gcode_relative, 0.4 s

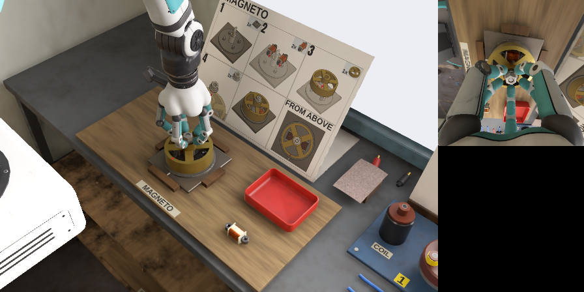R 518 116 98, 0 0 -100, 69 -72 0, 32, tips 0 -24 147, 23 -8 147, 14 19 146, -14 19 146, -23 -7 146. Camera 40 -462 817, 49 50 -71, 70 -71 -1

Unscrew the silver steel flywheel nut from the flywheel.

G91 G1 X-0.6 Y0.0 Z-0.8 A-0.2 B0.1 C-45.8 S32.7
